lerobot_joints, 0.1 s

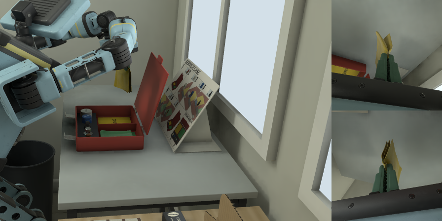R joints 141 9 -90 71 -81 85 153, 598 15 1039, 23 15 -96, -97 2 -23, 3. L joints 129 25 -71 84 87 -98 -33, 597 100 1039, 23 -15 -96, 97 -2 24, 3. Torso joints 339. Base. Camera -306 -1575 1533, 55 76 -36, 83 -56 7
{"right_j1.pos": 141.4, "right_j2.pos": 9.0, "right_j3.pos": -90.2, "right_j4.pos": 71.4, "right_j5.pos": -80.7, "right_j6.pos": 84.8, "right_j7.pos": 153.4, "right_grip.pos": 3, "left_j1.pos": 129.2, "left_j2.pos": 24.9, "left_j3.pos": -71.5, "left_j4.pos": 83.9, "left_j5.pos": 87.4, "left_j6.pos": -97.7, "left_j7.pos": -32.8, "left_grip.pos": 3, "t1.pos": 338.8, "forward.pos": 0.0, "left.pos": 0.0, "turn_left.pos": 0.0}

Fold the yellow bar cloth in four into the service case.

{"right_j1.pos": 141.6, "right_j2.pos": 9.1, "right_j3.pos": -90.4, "right_j4.pos": 71.8, "right_j5.pos": -81.1, "right_j6.pos": 84.7, "right_j7.pos": 154.1, "right_grip.pos": 2, "left_j1.pos": 129.1, "left_j2.pos": 24.9, "left_j3.pos": -71.4, "left_j4.pos": 83.5, "left_j5.pos": 87.4, "left_j6.pos": -97.6, "left_j7.pos": -33.5, "left_grip.pos": 1, "t1.pos": 338.8, "forward.pos": 0.0, "left.pos": 0.0, "turn_left.pos": 0.0}
